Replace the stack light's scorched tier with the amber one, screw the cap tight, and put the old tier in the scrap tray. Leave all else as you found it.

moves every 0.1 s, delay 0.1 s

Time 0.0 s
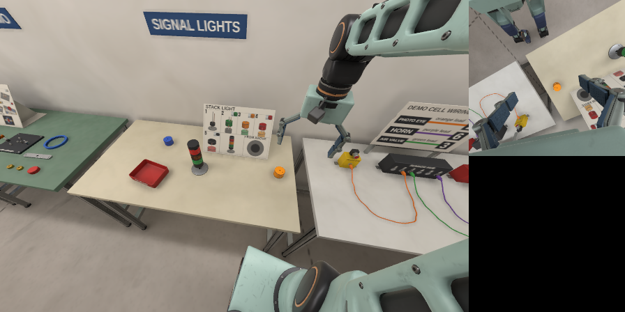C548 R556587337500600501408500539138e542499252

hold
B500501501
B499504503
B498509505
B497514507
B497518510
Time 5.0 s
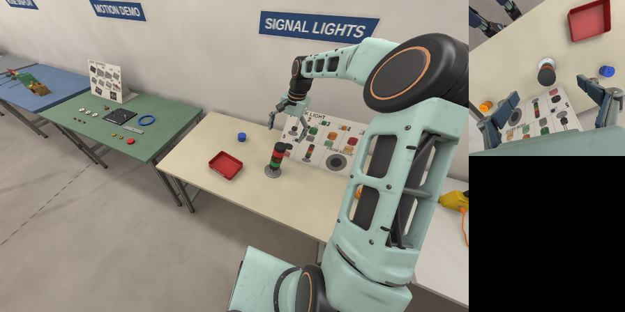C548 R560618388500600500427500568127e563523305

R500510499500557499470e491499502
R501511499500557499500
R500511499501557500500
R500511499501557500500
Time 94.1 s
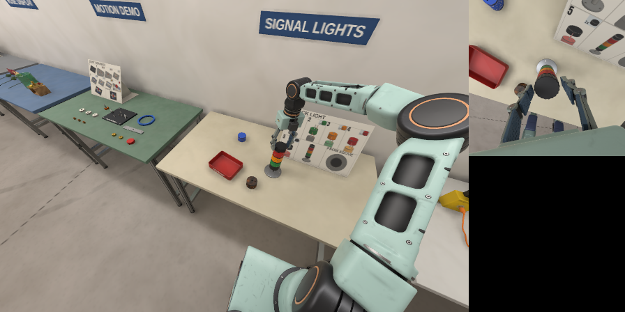C548 R560634388500600501598500517069e591544308

R500500500500500500460
R500500500500500500460
R500500500500500500460
R500500500500500500460
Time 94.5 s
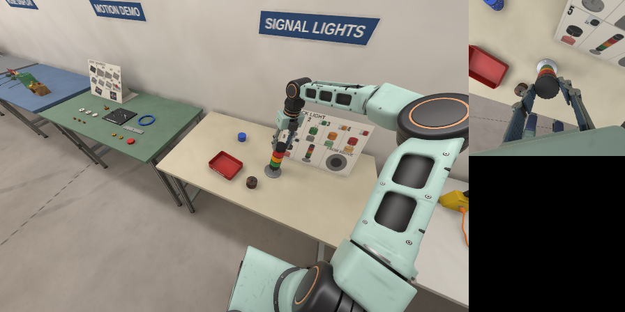C548 R560634388500600501598500518055e591544308

R500500500500500500490
R500500500500500500490
R500500500500513500490
R500500500500536500500
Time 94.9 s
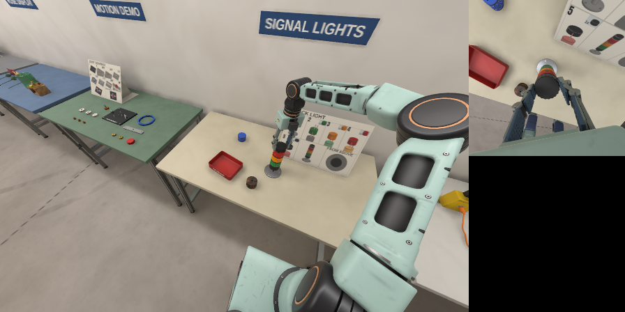C548 R560634388500600501599500516055e591544308

R500501500500552500500e491490500
R500501500500557500500
R500501500500558500500
R500501500500558500500
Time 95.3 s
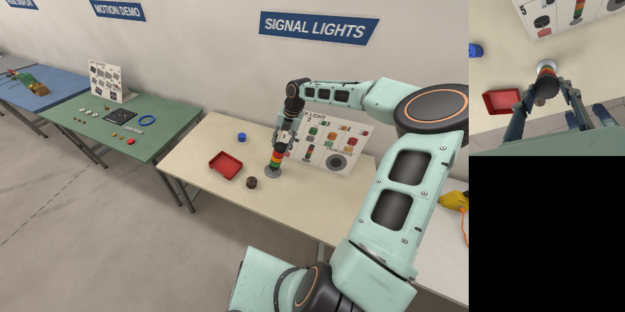C548 R560634388500600501588500452055e587540308

R500501500500557500500
R500501500500558500500e487491500
R499501500500558500500
R499501501500558500500
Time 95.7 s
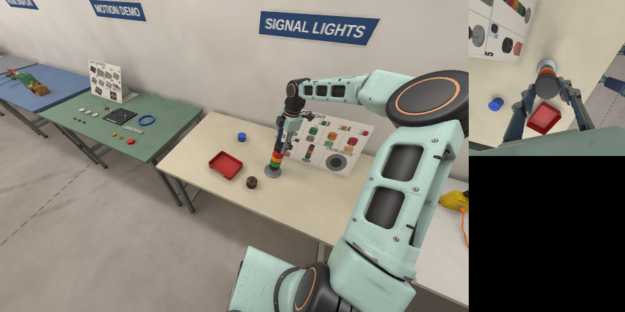C548 R560634388500600500521500402055e581535308

R499501501500558500500
R500501501500557500500
R500501501500558500500
R500501501500558500500e486494501
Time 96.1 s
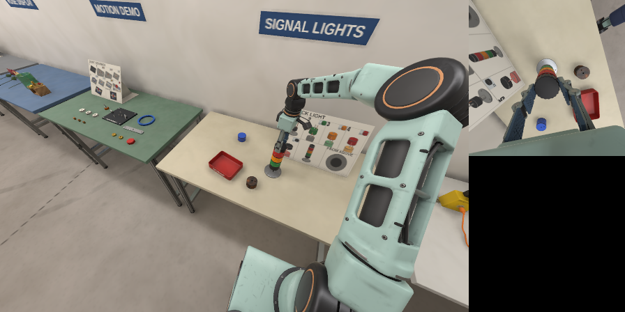C548 R560634388500600501431500428055e574531308

R500501501500558500500
R500501501500557500500
R500501501500558500500
R500501501500557500500
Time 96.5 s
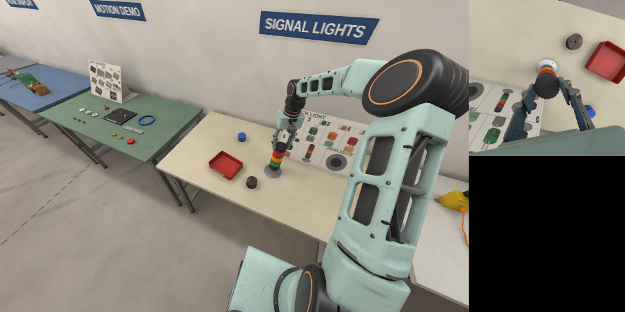C548 R560634388500600501400500507055e568528308

R500501501500557500500
R500501501500558500500e487498502
R500501501500558500500
R501501501500557500500
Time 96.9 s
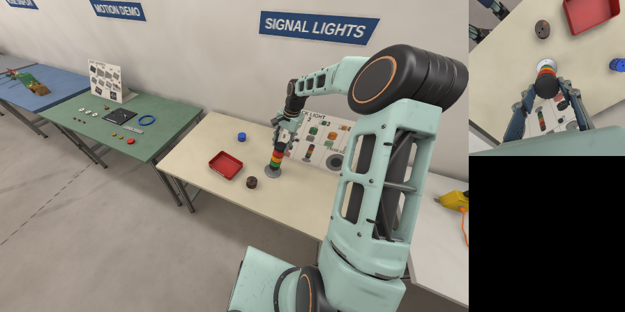C548 R560634388500600501440499580055e561526309

R501501501500558500500
R501501501500557500500
R501501501500557499500
R501501501500557499500
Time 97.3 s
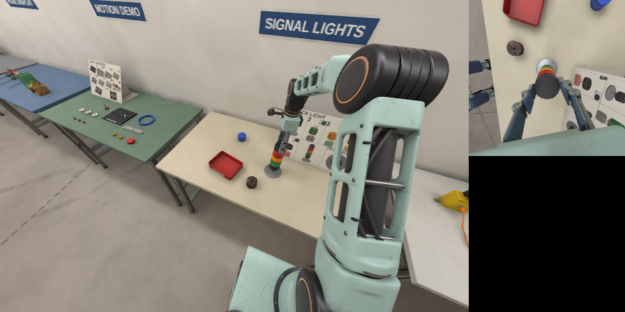C548 R560634388500600501522499597055e554525310

R501501501500557500500e488500502
R501501501500557500500
R501501500500557500500
R500501500500557500500
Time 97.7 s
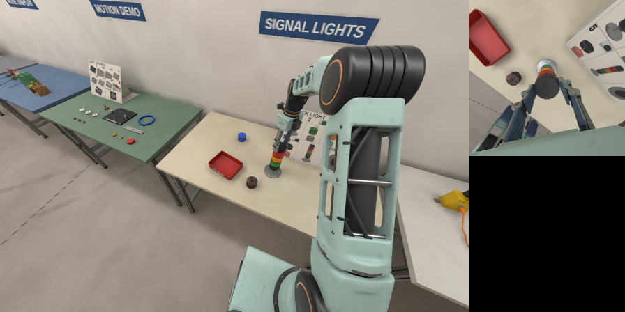C548 R560634388500600501589500546055e548525310

R500501500500544500500
R500501500499522500500
hold
hold
